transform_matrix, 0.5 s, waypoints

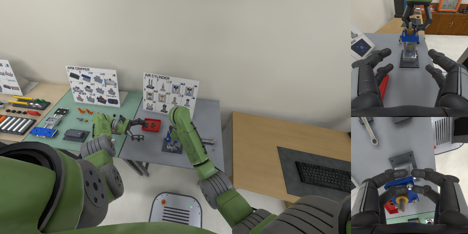R 430 42 148, 0 0 -100, -97 26 0, 5, tips 18 -10 131, 18 11 131, -18 12 131, -18 -12 131. L 461 259 160, 0 -97 -26, -100 0 0, 72, tips 18 44 147, 18 -44 147, -18 -43 147, -18 44 146. Base. Camera 106 13 843, 58 8 -81, 14 -99 0
right matrix: -0.258 -0.966 -0.001 0.430 -0.966 0.258 0.000 0.042 0.000 0.000 -1.000 0.148; gripper: 0.005; thumb: 0.018 -0.010 0.131; index: 0.018 0.011 0.131; middle: -0.018 0.012 0.131; ring: -0.018 -0.012 0.131
left matrix: 0.000 -1.000 0.000 0.461 -0.256 0.000 -0.967 0.259 0.967 0.000 -0.256 0.160; gripper: 0.072; thumb: 0.018 0.044 0.147; index: 0.018 -0.044 0.147; middle: -0.018 -0.043 0.147; ring: -0.018 0.044 0.146
base: 0.000 0.000 0.000

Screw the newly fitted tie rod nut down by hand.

right matrix: -0.258 -0.966 -0.001 0.430 -0.966 0.258 -0.001 0.042 0.001 0.001 -1.000 0.148; gripper: 0.000; thumb: 0.018 -0.005 0.128; index: 0.018 0.001 0.127; middle: -0.018 0.005 0.127; ring: -0.018 -0.007 0.127
left middle: -0.018 -0.044 0.147; ring: -0.018 0.044 0.147
